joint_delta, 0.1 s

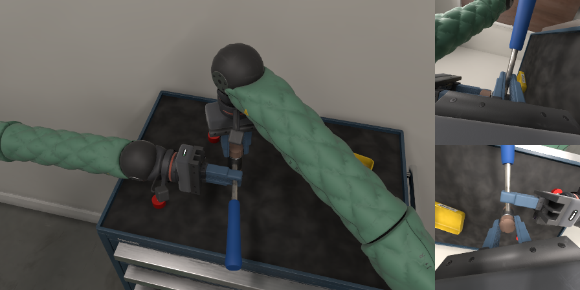R joints 78 50 -63 117 -90 110 33, 682 -229 166, 0 -2 -100, -53 85 -2, 30. L joints 64 27 -79 116 -137 9 -65, 639 -246 127, 15 -99 0, 0 0 -100, 10. Torso joints 689. Camera 177 -386 817, 59 23 -77, 36 -93 0

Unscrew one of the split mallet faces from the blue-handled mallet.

R501500499502496501410495 L497500503500501499502490
